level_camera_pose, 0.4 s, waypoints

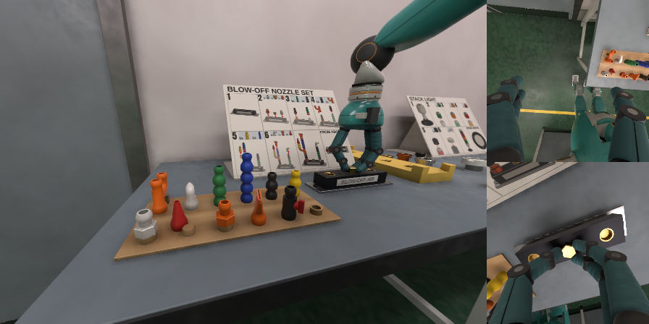R 265 110 380, 0 100 0, 100 0 -7, 12, tips 0 -16 145, 12 15 146, -12 12 146. L -335 -177 192, 0 100 0, 96 0 27, 126, tips 0 75 145, 12 -74 147, -12 -74 147. Base. Head -16 15. Camera 161, 0 26 97, 100 0 0
R566527345500600500600500493012t500500500i500500500m500500500 L416456298500600500596500527126t500500500i500500500m500500500 B500500500 E500500

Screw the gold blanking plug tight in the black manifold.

R566524345500600500600500493032t500487500i500513500m500516500 E500498
